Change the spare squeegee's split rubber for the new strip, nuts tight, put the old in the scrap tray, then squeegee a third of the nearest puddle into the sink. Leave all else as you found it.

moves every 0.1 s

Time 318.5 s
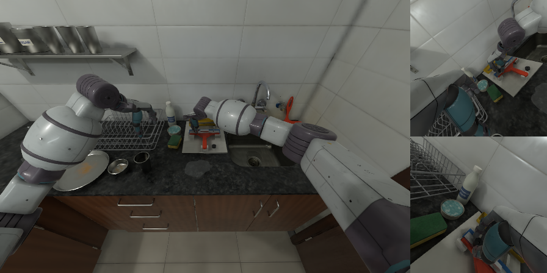C542 R486647428500600500472500596016t520539653i534575654m508576654e583582330 L433604378500600500475500403087t521495653i530389655m506388654e367610278 E500542

R499501500500520499500e489500502
R499501500500520500500
R499501500500519499500
R500501499500519499500
R499501499499520499500t506522493
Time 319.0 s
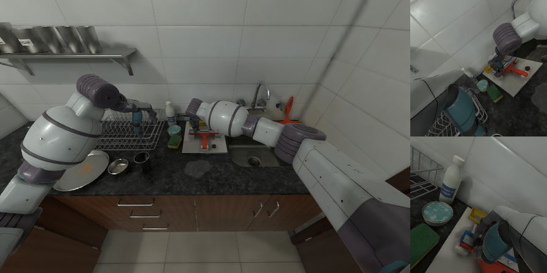C542 R486647428500600501506499600016t519540653i535575654m508576655e577583331 L433604378500600500475500403087t521495653i530389655m506388654e367610278 E500542

R500501500499520500500e481500503
R499501500500520499500
R499501500500519499500
R499502499500512499500
hold
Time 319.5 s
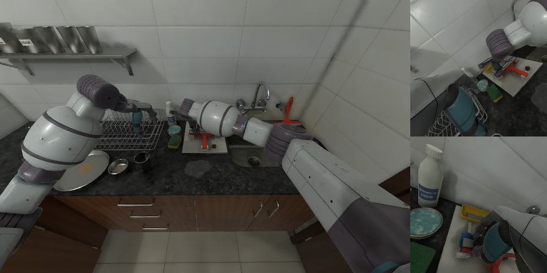C542 R485647428500600501534499594015t519540653i535575654m508576655e569584332 L433604379500600500475500403087t521495653i530389655m506388654e367610278 E500542

hold
Rt506516495i498493497m500491496
Rt502505499i499497499m500497499
Rt500499500i500501500m500501500
hold
Rt500499500i500501500
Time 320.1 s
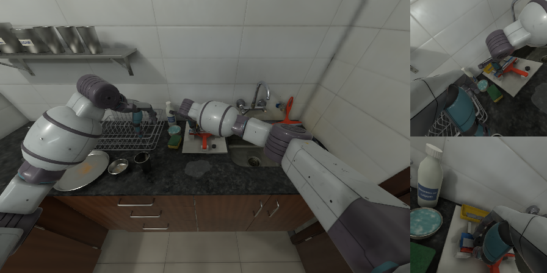C542 R485647428500600501534499594019t518538653i535577655m508578655e568584332 L433604379500600500475500403087t521495653i530389655m506388654e367610278 E500542

Ri500501500m500501500
Rt501497500i500503500m500503500
Rt502494500i499507500m500506500
Ri499507500
Rt502497501i499504500
hold
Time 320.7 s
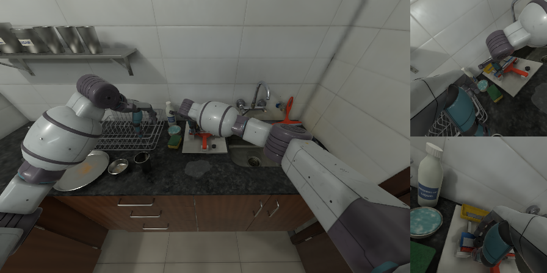C542 R485647428501600500534499594032t521532653i534584655m508584655e568584332 L433604379500600500475500403087t521495653i530389655m506388654e367610278 E500542

R499500500500499500500t501501500i500499500m501499499
R499500500499497500500
R499500500499496500500i500499500m500499500
R500499500500494501500
R500500500500481501500
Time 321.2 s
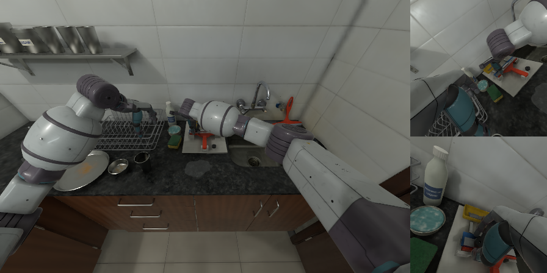C542 R485647428500600500526500597029t521533653i534583655m509583655e570584332 L433604379500600500475500403087t521495653i530389655m506388654e367610278 E500542

R502500500500467500500e532495497
R504499500500459500500
R503498500500460501500t500501500i500498500m500498500
R502499501500474502500t500504500i500495500m500494500
R500499501500489502500t500508500i500492500
